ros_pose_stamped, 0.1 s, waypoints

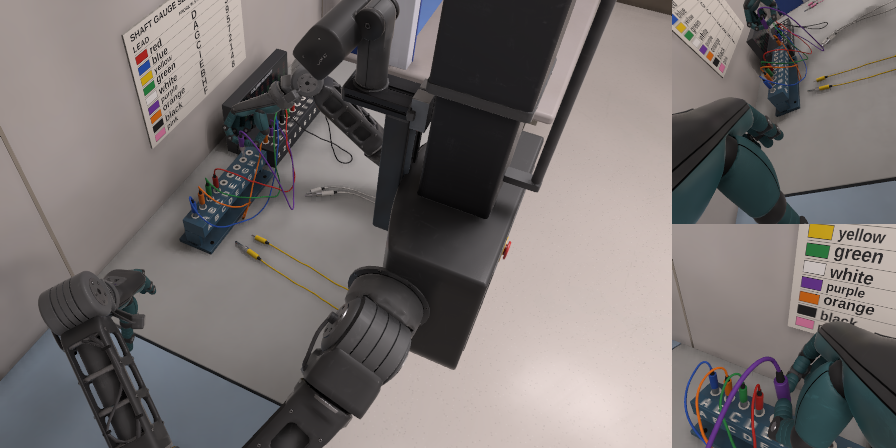R 531 -191 205, 3 49 -87, 99 13 11, 2, tips 18 34 106, 18 57 108, 6 45 63, -10 43 55. L 445 287 226, 0 0 -100, -34 94 0, 96, tips 15 12 123, 21 -106 124, 4 -106 125, -13 -107 122. Base. Camera -86 666 1148, 26 -60 -76, -90 -43 3
right_pose: {position: {x: 0.5309, y: -0.1915, z: 0.2050}, orientation: {x: -0.626, y: -0.737, z: -0.204, w: 0.154}}
right_gripper: {position: 0.0020}
right_thumb: {thumb_x: 0.0176, thumb_y: 0.0340, thumb_z: 0.1063}
right_index: {index_x: 0.0183, index_y: 0.0573, index_z: 0.1084}
right_middle: {middle_x: 0.0065, middle_y: 0.0448, middle_z: 0.0628}
right_ring: {ring_x: -0.0103, ring_y: 0.0432, ring_z: 0.0555}
left_pose: {position: {x: 0.4445, y: 0.2867, z: 0.2257}, orientation: {x: -0.175, y: 0.985, z: 0.002, w: 0.000}}
left_gripper: {position: 0.0960}
left_thumb: {thumb_x: 0.0150, thumb_y: 0.0120, thumb_z: 0.1231}
left_index: {index_x: 0.0211, index_y: -0.1057, index_z: 0.1242}
left_middle: {middle_x: 0.0040, middle_y: -0.1062, middle_z: 0.1253}
left_ring: {ring_x: -0.0125, ring_y: -0.1069, ring_z: 0.1215}
base: {forward: 0.0000, left: 0.0000, turn_left: 0.000}

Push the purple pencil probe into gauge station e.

right_pose: {position: {x: 0.5698, y: -0.1795, z: 0.1917}, orientation: {x: -0.659, y: -0.681, z: -0.230, w: 0.222}}
right_gripper: {position: 0.0000}
right_thumb: {thumb_x: 0.0185, thumb_y: 0.0410, thumb_z: 0.1028}
right_index: {index_x: 0.0199, index_y: 0.0494, index_z: 0.1037}
right_middle: {middle_x: 0.0065, middle_y: 0.0448, middle_z: 0.0627}
right_ring: {ring_x: -0.0103, ring_y: 0.0415, ring_z: 0.0568}
left_pose: {position: {x: 0.4451, y: 0.2871, z: 0.2255}, orientation: {x: -0.175, y: 0.985, z: 0.001, w: 0.000}}
base: {forward: -0.0003, left: 0.0000, turn_left: 0.000}
